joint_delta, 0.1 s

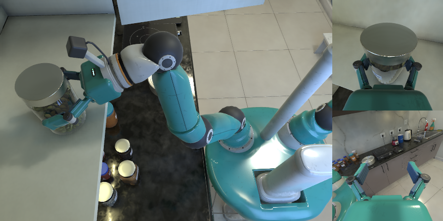R joints 40 12 99 67 91 65, 462 -310 400, 48 88 -7, 86 -48 -14, 96. L joints -29 -38 52 46 -96 15, -125 675 713, -25 93 -27, 97 26 0, 78. Torso joints 595. Camera -370 465 1094, 50 -2 -86, -4 -100 0

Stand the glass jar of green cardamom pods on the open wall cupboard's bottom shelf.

R499500499500499501500 L497495509499495507518
